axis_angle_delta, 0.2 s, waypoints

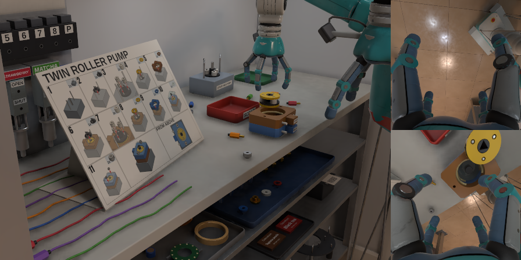R 387 -273 153, 0 0 -100, -74 67 0, 94, tips 0 -55 123, 52 0 123, 0 53 123, -52 0 123. L 418 280 265, 0 0 -100, 0 -100 0, 126, tips 0 73 123, 73 0 123, 0 -73 123, -73 0 123. Base. Camera 808 845 484, -18 -91 -37, -98 19 1

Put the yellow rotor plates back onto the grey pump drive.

right position: -1.0 -1.7 -0.7; rotation: -0.03 0.01 -1.00 9.8; gripper: 8.0; thumb: 0.0 0.7 0.0; index: -0.8 0.0 0.0; middle: 0.0 -0.8 0.0; ring: 0.8 0.0 0.0
left position: 0.0 0.0 0.0
base: 0.0 0.0 0.0
